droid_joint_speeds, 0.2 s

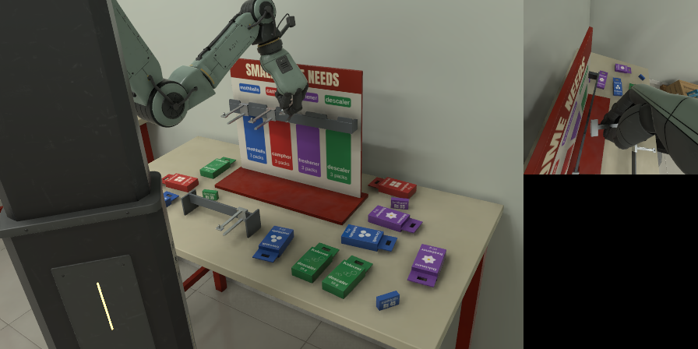R joints 56 19 100 -17 -112 96, 351 -467 1063, 42 1 -91, -83 -40 -38, 0, tips 19 49 147, 32 61 150, 7 60 148, -14 52 67. Torso joints 843. Base. Camera -857 -204 1522, 87 -12 -47, -18 -98 -9

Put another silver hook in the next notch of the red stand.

[0.14, -0.02, 0.02, 0.33, -0.05, 0.26, 1.00, 0.000, 0.000, 0.000, 0.000, 0.000, 0.000, 0.000, 0.000, 0.000, 0.000, 0.000, 0.000, 0.000, 0.000, 0.000, 0.00]
